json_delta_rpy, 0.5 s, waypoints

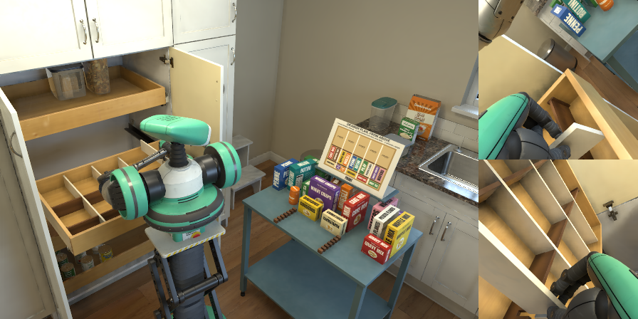R 615 -198 1039, 34 7 -94, -10 99 4, 2, tips 13 37 124, 23 54 126, 5 55 125, -10 43 56, -22 42 51. L 409 -229 1040, 20 0 -98, -12 99 -2, 0, tips 15 -38 124, 16 -55 125, 7 -45 63, -10 -43 56, -22 -42 50. Base. Camera -1175 541 2153, 71 -49 -50, -55 -83 4

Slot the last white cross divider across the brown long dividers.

{"right": {"position": {"x": -2.5, "y": -0.7, "z": -20.0}, "rotation": {"roll": 0.2, "pitch": -0.6, "yaw": 0.5}, "grip": 0.00, "thumb": {"thumb_x": 6.7, "thumb_y": 25.2, "thumb_z": -10.7}, "index": {"index_x": -2.7, "index_y": -13.8, "index_z": -5.9}, "middle": {"middle_x": 0.3, "middle_y": -10.3, "middle_z": -5.3}, "ring": {"ring_x": -0.1, "ring_y": 0.2, "ring_z": -0.2}, "little": {"little_x": 0.6, "little_y": -0.3, "little_z": 0.4}}, "left": {"position": {"x": 1.2, "y": 0.7, "z": -23.5}, "rotation": {"roll": 0.7, "pitch": -0.9, "yaw": 0.5}, "thumb": {"thumb_x": 1.6, "thumb_y": -22.9, "thumb_z": -9.9}, "index": {"index_x": 4.8, "index_y": 22.6, "index_z": -10.7}, "middle": {"middle_x": 0.0, "middle_y": 0.9, "middle_z": 0.7}, "ring": {"ring_x": -0.1, "ring_y": -0.3, "ring_z": -0.1}, "little": {"little_x": 0.4, "little_y": 0.0, "little_z": -0.1}}, "base": {"forward": 0.3, "left": 0.0, "turn_left": 0.0}}
